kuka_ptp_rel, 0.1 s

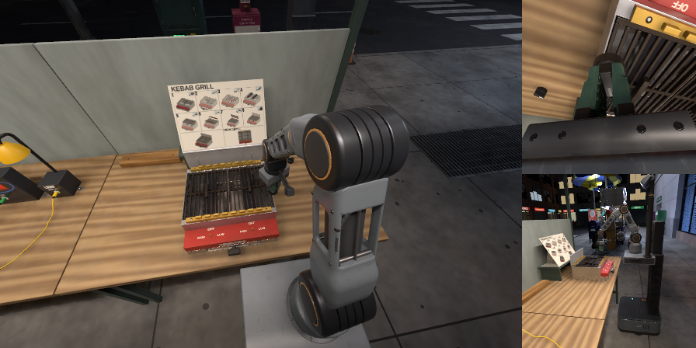R joints -8 17 121 0 42 -20, 436 50 218, 0 0 -100, -47 88 0, 11. Torso joints 579. Base. Head -8 50. Camera 16 156 802, 64 -9 -77, -14 -99 0

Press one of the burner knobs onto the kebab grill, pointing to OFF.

PTP_REL {A1 -2.06, A2 -1.27, A3 1.95, A4 -0.50, A5 -0.83, A6 5.93}
GRIP(0.0)
